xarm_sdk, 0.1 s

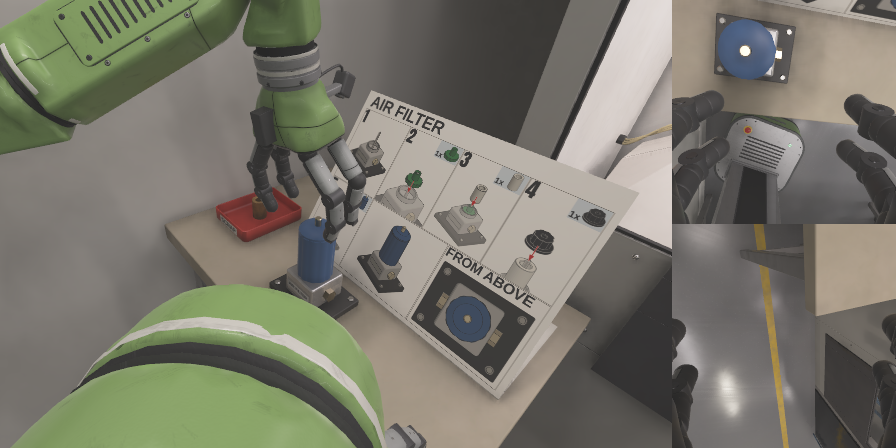R 442 -117 997, 33 8 -94, 92 21 34, 126, tips 18 -74 147, 18 74 147, -18 74 147, -18 -74 147. L 515 168 1088, 17 -3 -99, 39 -92 9, 79, tips 18 48 146, 18 -48 146, -18 -48 146, -18 48 146. Base. Camera 359 -178 1338, 40 71 -58, 90 -43 8
right.set_servo_cartesian([441.7, -117.3, 997.4, 160.0, 0.0, 102.8])
right.set_gripper_position(850)
right.move_thumb(18.4, -73.9, 146.7)
right.move_index(18.4, 73.7, 146.7)
right.move_middle(-18.4, 73.7, 146.7)
right.move_ring(-18.4, -73.7, 146.7)
left.set_servo_cartesian([515.2, 168.4, 1088.3, 174.7, -8.1, 23.9])
left.set_gripper_position(536)
left.move_thumb(18.2, 47.6, 146.4)
left.move_index(18.4, -47.9, 146.2)
left.move_middle(-18.4, -48.0, 146.3)
left.move_ring(-18.4, 47.7, 146.5)
base.move(0.0, 0.0, 0.0)

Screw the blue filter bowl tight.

right.set_servo_cartesian([441.1, -117.5, 997.7, 159.9, 0.0, 102.8])
right.move_thumb(18.4, -73.8, 146.7)
right.move_index(18.4, 73.6, 146.7)
right.move_middle(-18.4, 73.6, 146.7)
right.move_ring(-18.4, -73.6, 146.7)
left.set_servo_cartesian([490.2, 134.9, 1093.3, 171.3, -13.2, 23.1])
left.move_thumb(18.6, 47.2, 145.8)
left.move_index(18.4, -48.0, 145.9)
left.move_middle(-18.4, -48.6, 146.1)
left.move_ring(-18.4, 48.7, 146.2)
base.move(-0.2, -0.1, 0.0)
